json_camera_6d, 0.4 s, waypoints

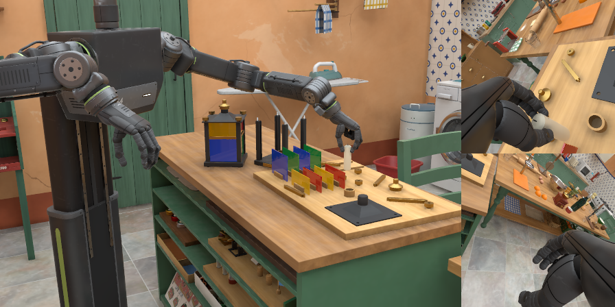R -180 15 997, 3 96 26, 98 2 -17, 40, tips 13 13 104, 18 66 105, 3 66 106, -10 66 102, -23 68 92. L 358 -15 1592, 3 96 27, -99 -1 15, 15, tips 13 -24 105, 20 -51 105, 5 -53 105, -9 -36 47, -18 -35 43. Base. Camera 572, -3 -96 -26
{"right": {"position": [-0.180, 0.015, 0.997], "rotation": [0.173, -0.265, 0.949, 0.984, 0.016, -0.175], "gripper": 0.040, "thumb": [0.013, 0.013, 0.104], "index": [0.018, 0.066, 0.105], "middle": [0.003, 0.066, 0.106], "ring": [-0.010, 0.066, 0.102], "little": [-0.023, 0.068, 0.092]}, "left": {"position": [0.358, -0.015, 1.592], "rotation": [-0.142, 0.269, -0.952, -0.989, -0.009, 0.145], "gripper": 0.015, "thumb": [0.013, -0.024, 0.105], "index": [0.020, -0.051, 0.105], "middle": [0.005, -0.053, 0.105], "ring": [-0.009, -0.036, 0.047], "little": [-0.018, -0.035, 0.043]}, "base": [0.000, 0.000, 0.000]}

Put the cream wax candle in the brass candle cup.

{"right": {"position": [-0.180, 0.014, 0.998], "rotation": [0.173, -0.264, 0.949, 0.984, 0.016, -0.175], "gripper": 0.040, "thumb": [0.013, 0.013, 0.104], "index": [0.018, 0.066, 0.105], "middle": [0.003, 0.066, 0.106], "ring": [-0.010, 0.067, 0.102], "little": [-0.023, 0.067, 0.092]}, "left": {"position": [0.329, -0.109, 1.722], "rotation": [0.019, 0.259, -0.966, -0.999, 0.036, -0.010], "gripper": 0.001, "thumb": [0.014, -0.037, 0.101], "index": [0.019, -0.044, 0.103], "middle": [0.005, -0.048, 0.103], "ring": [-0.009, -0.036, 0.047], "little": [-0.018, -0.035, 0.043]}, "base": [0.000, 0.000, 0.000]}
